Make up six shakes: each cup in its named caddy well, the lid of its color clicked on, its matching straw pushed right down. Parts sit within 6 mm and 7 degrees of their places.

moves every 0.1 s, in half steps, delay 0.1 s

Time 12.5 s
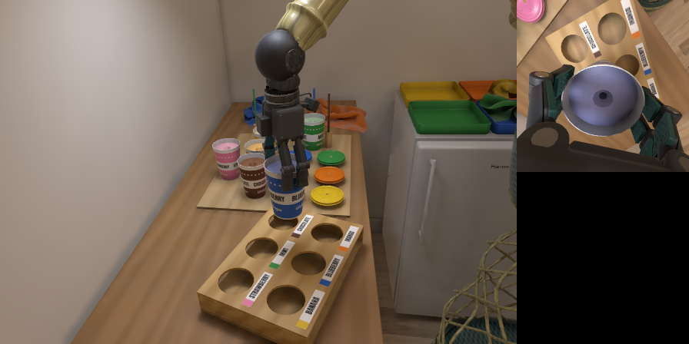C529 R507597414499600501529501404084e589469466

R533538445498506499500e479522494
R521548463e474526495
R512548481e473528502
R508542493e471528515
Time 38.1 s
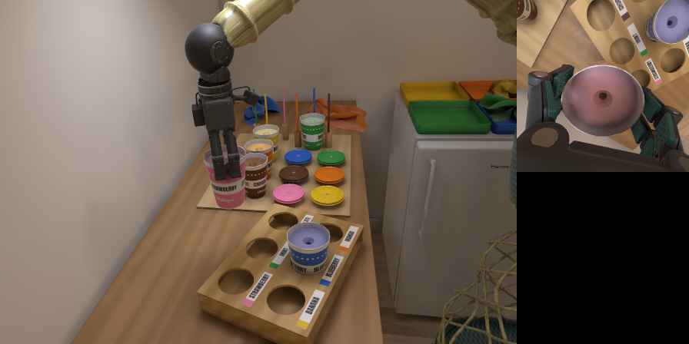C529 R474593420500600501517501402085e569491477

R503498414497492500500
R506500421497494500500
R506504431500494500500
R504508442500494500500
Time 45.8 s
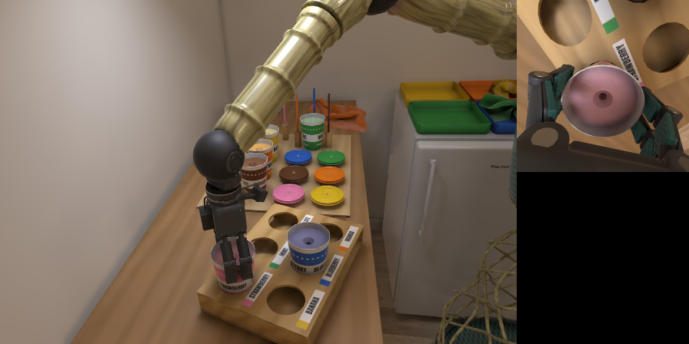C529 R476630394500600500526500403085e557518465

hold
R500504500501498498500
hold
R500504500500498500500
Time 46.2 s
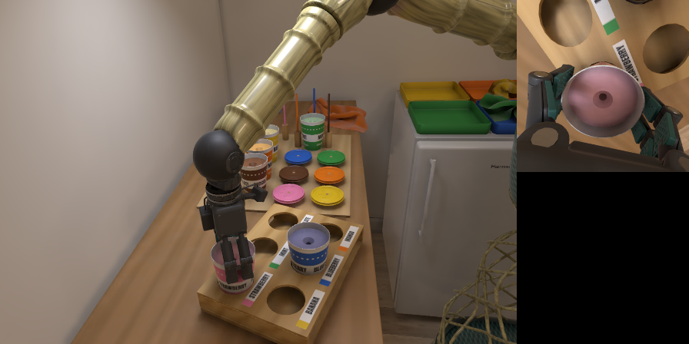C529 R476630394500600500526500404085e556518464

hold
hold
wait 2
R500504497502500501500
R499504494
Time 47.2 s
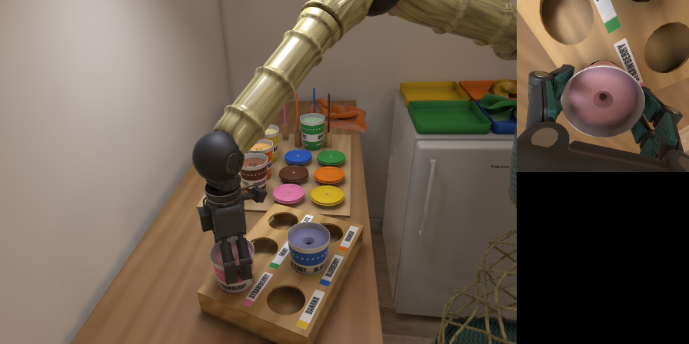C529 R475630393499600501527501404084e556519463

R501504493
R501504493
hold
R502504497
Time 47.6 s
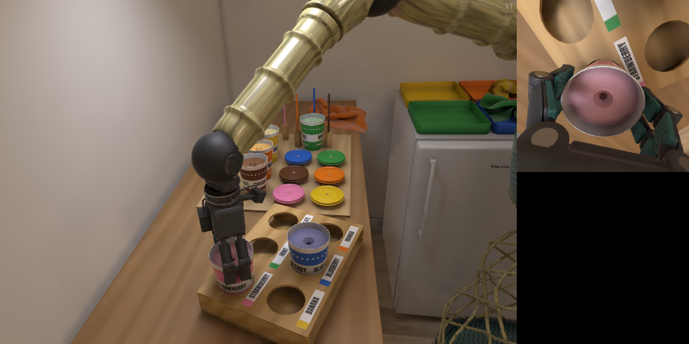C529 R475630393499600501527501404084e556519463

R504504498
R503504500
R504504501
R503504502
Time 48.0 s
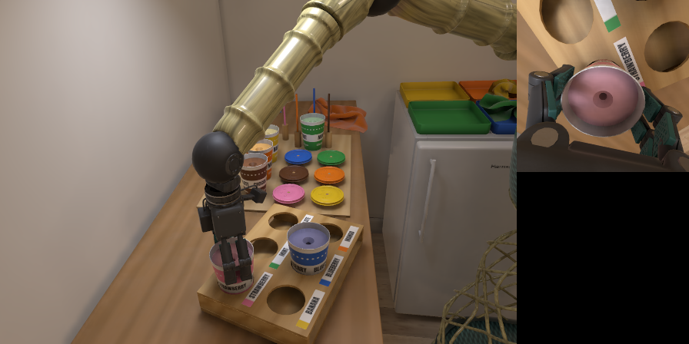C529 R475630393499600501527501404084e557519463

R503504502
R502504504
R502504504
hold
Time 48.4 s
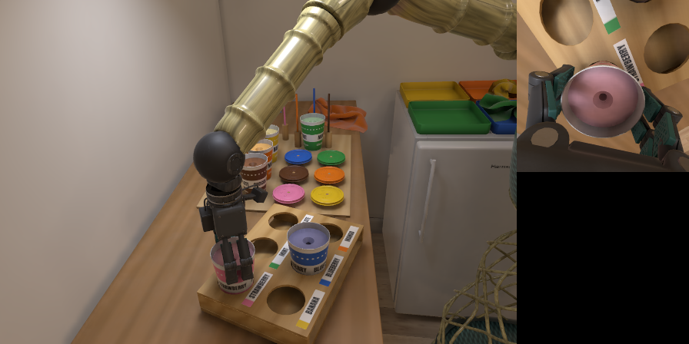C529 R476630393499600501527501404084e557518464

R502504504
hold
R499504502
R500504500
hold
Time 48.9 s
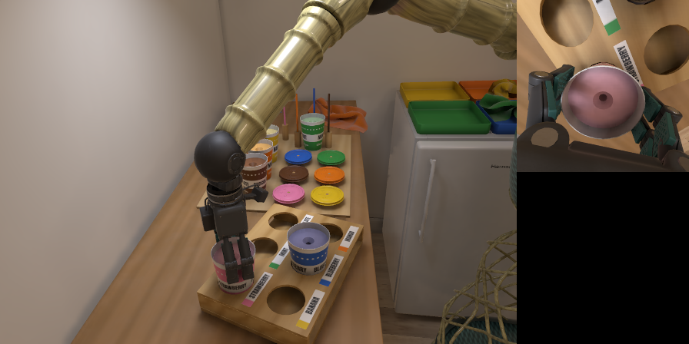C529 R476631394499600501527501404084e557518464

hold
R500504500500498500500
hold
hold
R499504494
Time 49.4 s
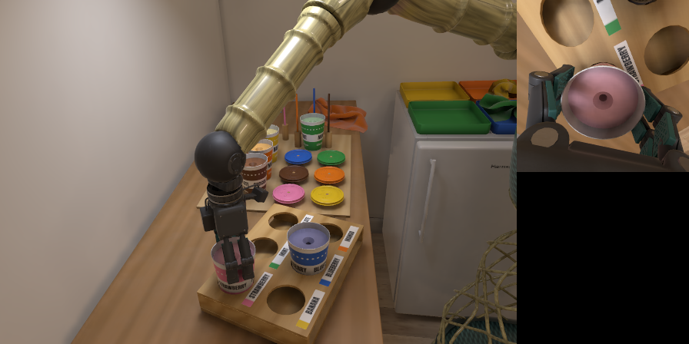C529 R476631394499600501528501404084e557518464

hold
R501504493
R499504492
R500504490
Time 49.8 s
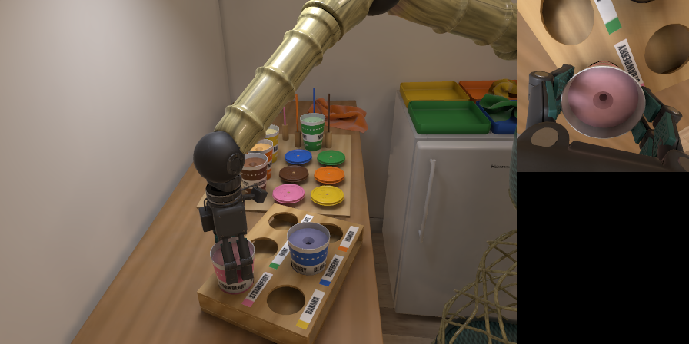C529 R475631393499600501528501404084e557518463

R503504490
R505504491498498499500
R502504494
R500504497
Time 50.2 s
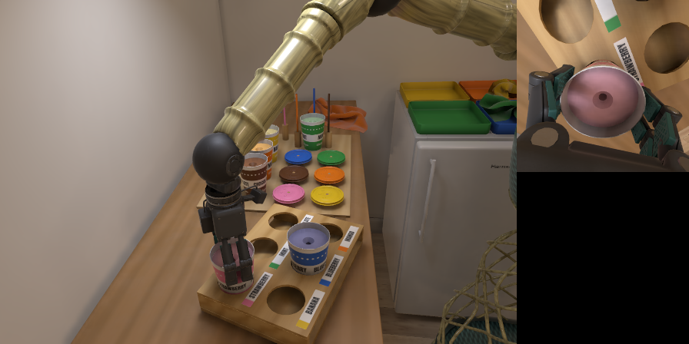C529 R475631393499600501529501404084e556519463

hold
R501504498
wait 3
R501504498500498500500
hold
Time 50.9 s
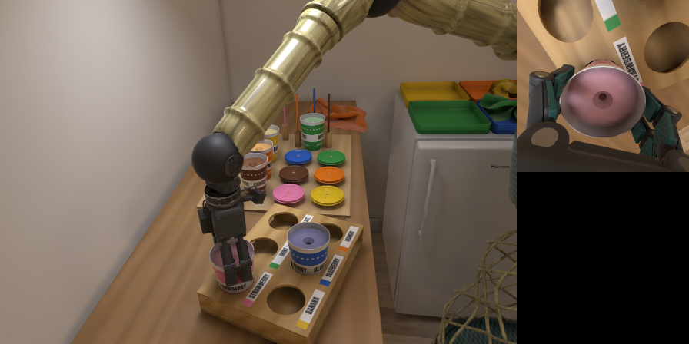C529 R475631393499600500529501404083e556519463

R500504500
R500504503
R499504504
R498504506
R499504507
R500504510
R499504512
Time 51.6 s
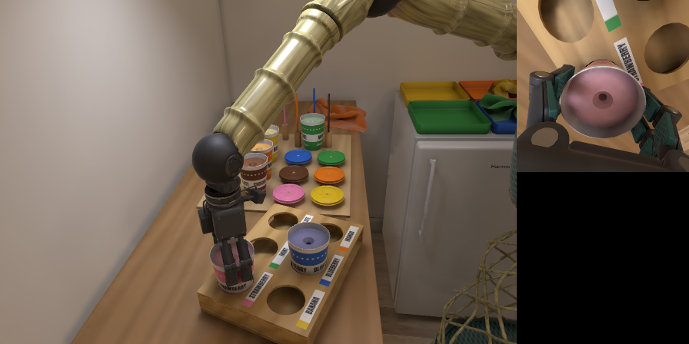C529 R475631393500600500530500405083e556519464

R500502510
R499502504
R499502502
R498504499
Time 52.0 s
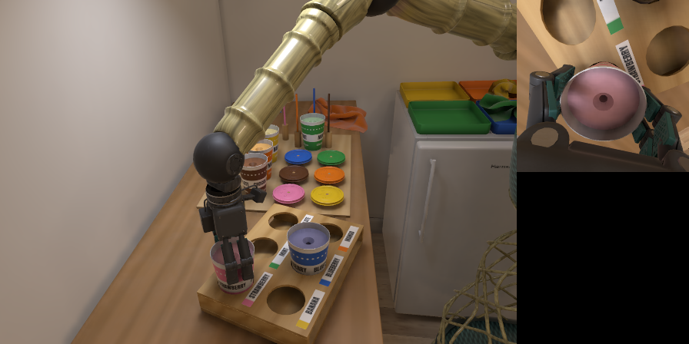C529 R475631394500600500530500405083e556519464

R498504499502504501500
R501502498
R502502497501500498500
R502504497
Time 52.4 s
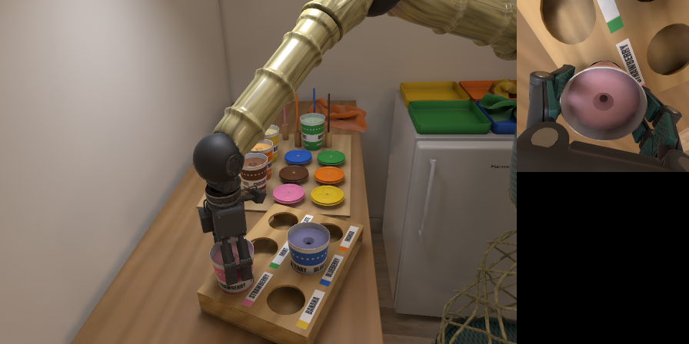C529 R475631394499600501529501404083e556519464

R502504494500496500500
R503504492500494500500
hold
hold
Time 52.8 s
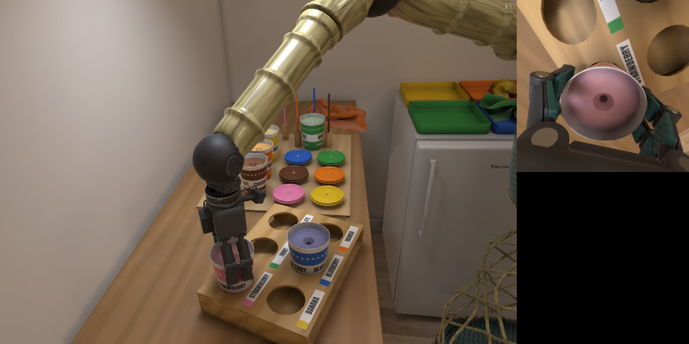C529 R475632394500600501530501405083e556519463

R503504490
hold
R503504492
R505504494497500500500
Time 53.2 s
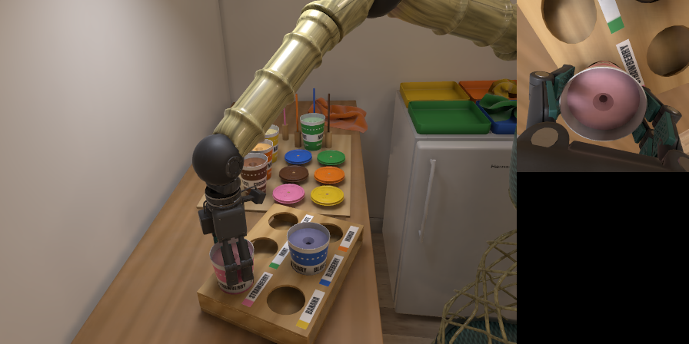C529 R475632393500600502531502405083e556519463

R505504494497504500500
R503502492498506499500
R504502495
R504504495498498499500
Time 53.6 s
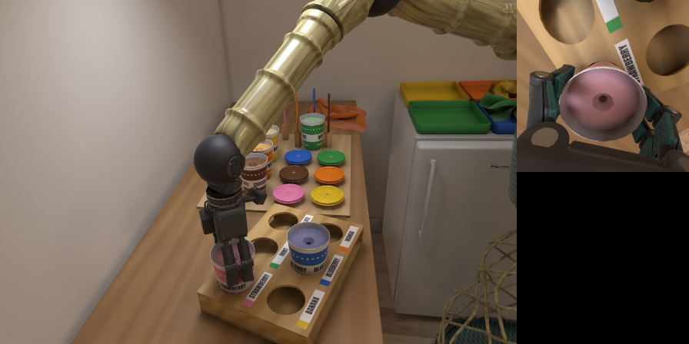C529 R475632393499600501529501404083e556519463

R504504495498494499500
R502504497
R502504497500498500500
R501504498
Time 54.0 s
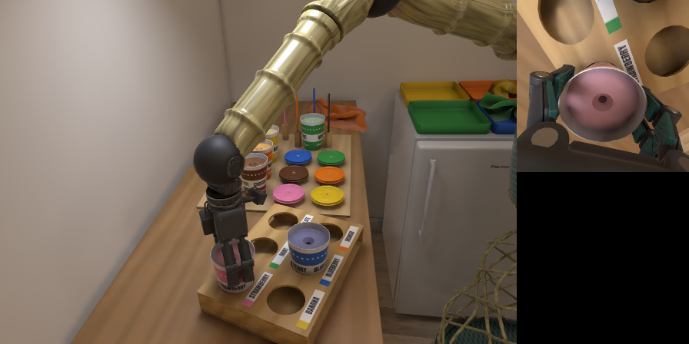C529 R476632393500600501530501405083e556519463

hold
R500504497
hold
R498504499
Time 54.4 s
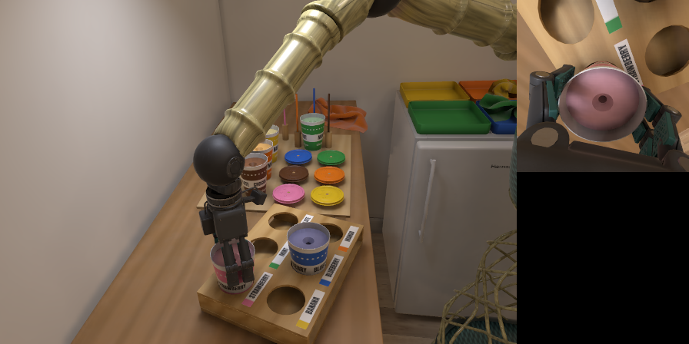C529 R476632393500600501530501405083e556519463

R498504499500504500500
R498504499500506500500
R499502502500504500500
R499502504500500500500
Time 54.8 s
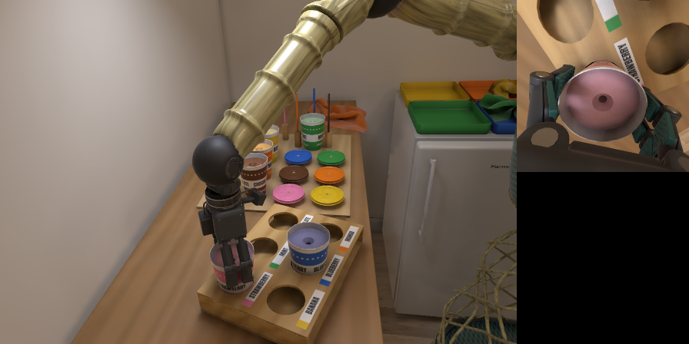C529 R475632393500600501529501404083e556519463

hold
R501504506500498500500
R499504507500494500500
R500504510
hold
R499502507
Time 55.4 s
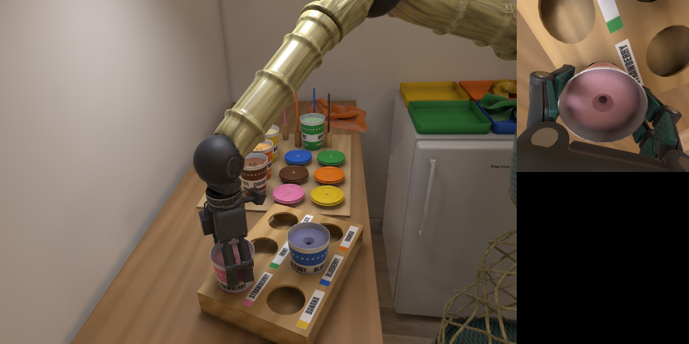C529 R476632394500600500531500405083e556519464

R502502504
R500502503500504500500
R500502500500508500500
R501502498
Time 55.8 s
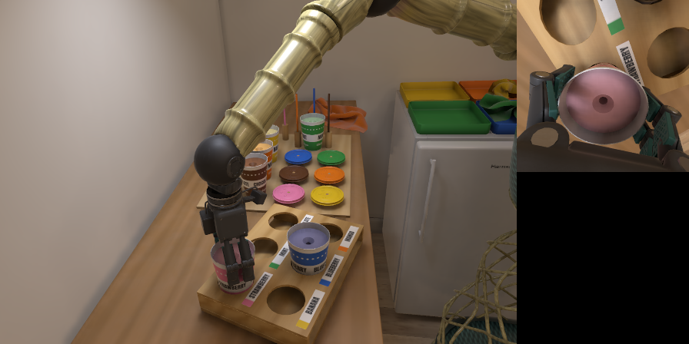C529 R476632394500600500530500405083e556519464

R501504496503500500500
R499504494
R501502493500496500500
R501504493500494500500
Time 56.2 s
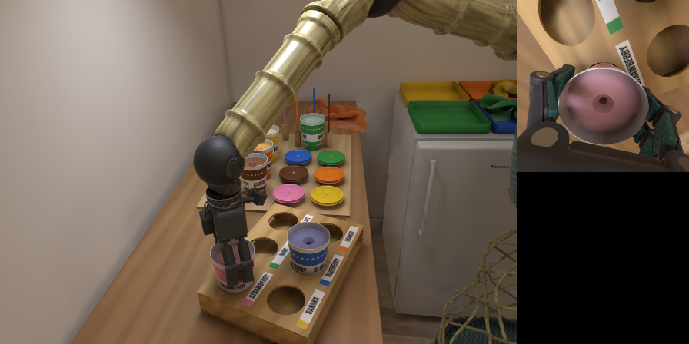C529 R475633394500600501529501404083e556519463

R500504490
hold
R503504490
R502502491
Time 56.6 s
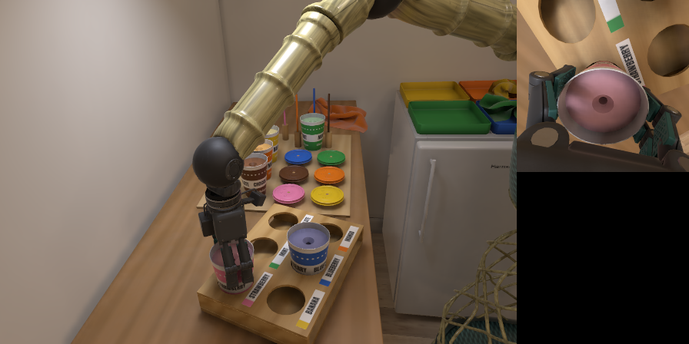C529 R475633393500600501531501405083e556520462

R501502496
R498502499497504500500
R500502500497508500500
R500502503
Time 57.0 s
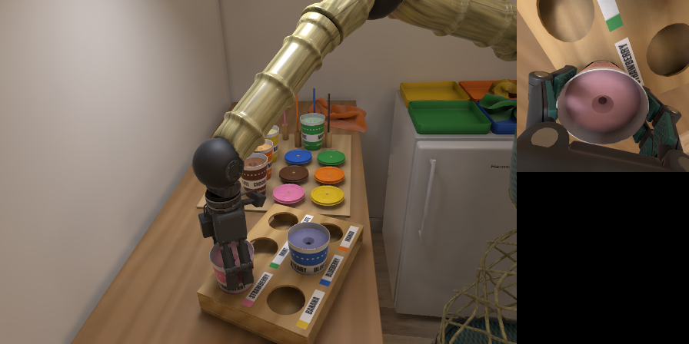C529 R475633393500600501531501405083e556520462

R499502504500498500500
R501502506500494500500
R501504508500494500500
R500504510
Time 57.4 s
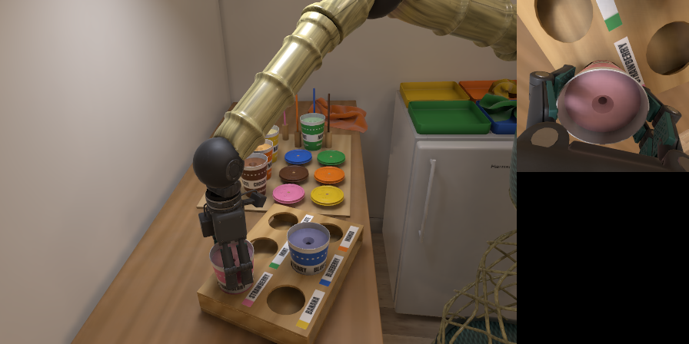C529 R475633393499600500530500405083e556520463

R499502512
R500502510
R501502508
R499502507503502500500
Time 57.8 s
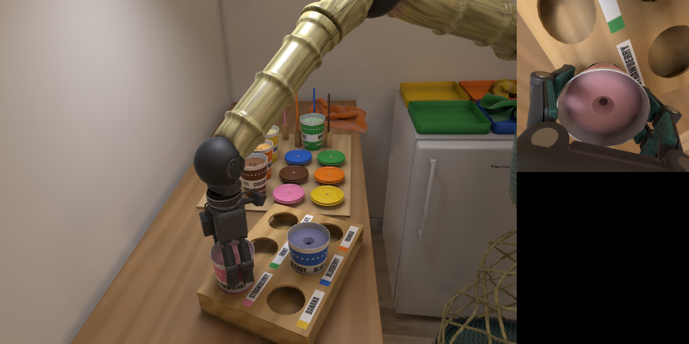C529 R476633394500600500531500405083e556519464

R499502504503506500500
R499504502
R501502498
R500502497500496500500
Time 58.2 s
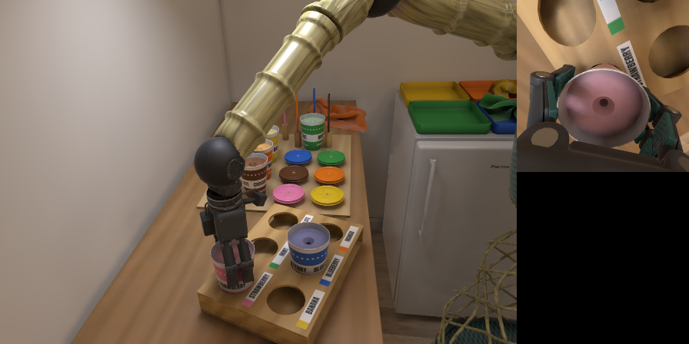C529 R476634394500600501529501404082e556519463

R501504496500494500500
R501504493
R502502491500498500500
R503502490
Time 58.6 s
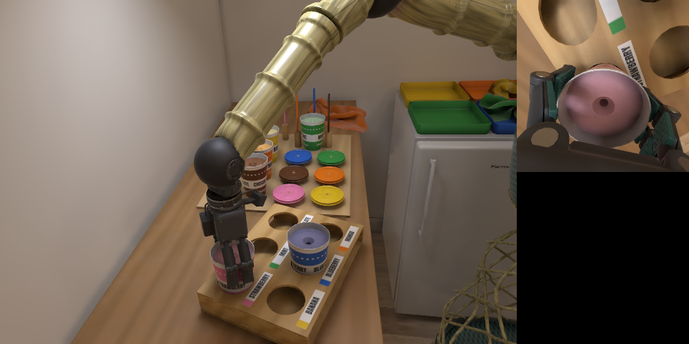C529 R475634394500600501530501405082e556520463

R503504490
R502504491498502499500
R503502492498506499500
R504502495
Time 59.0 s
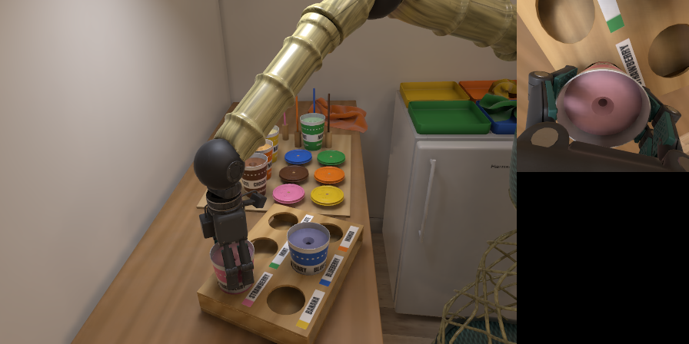C529 R475634393500600501530501405082e556520462

R501502498500498500500
R501502498500494500500
R500502500500494500500
R499502502
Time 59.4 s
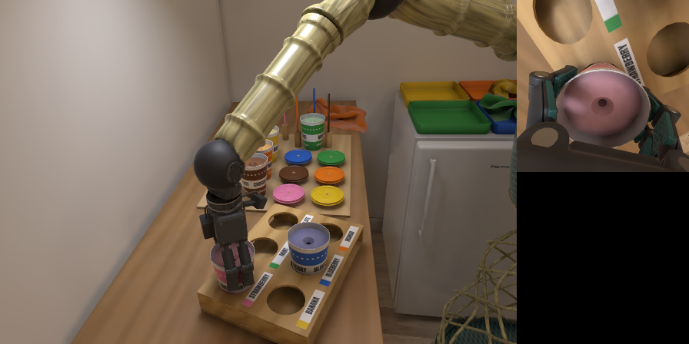C529 R476634393500600501530501405082e556520462

R500502503500496500500
hold
R499502504
R498502506
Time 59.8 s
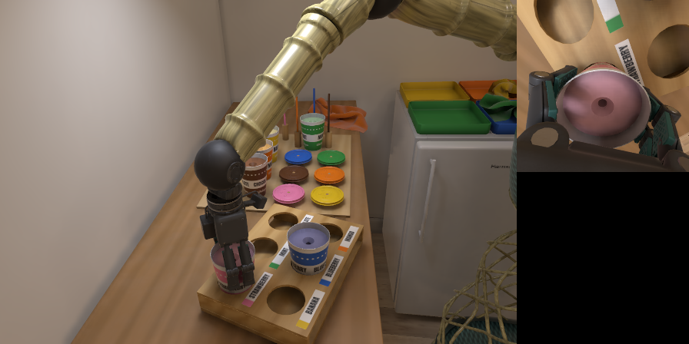C529 R476634393500600501531501405082e556520462

R498504506
hold
R498502506
hold
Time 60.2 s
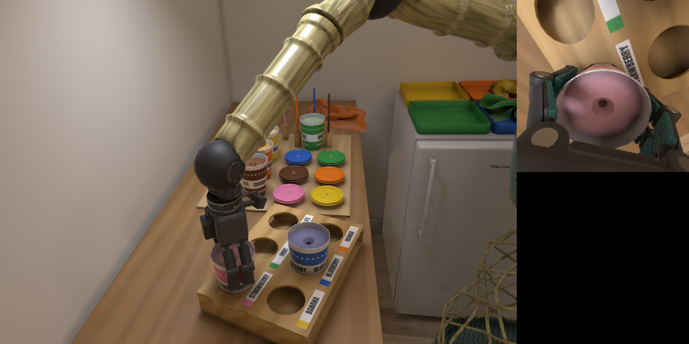C529 R476634393500600501532501405082e556520462

R497502508
R498502506500502500500
R496504505500506500500
R496504505500508500507
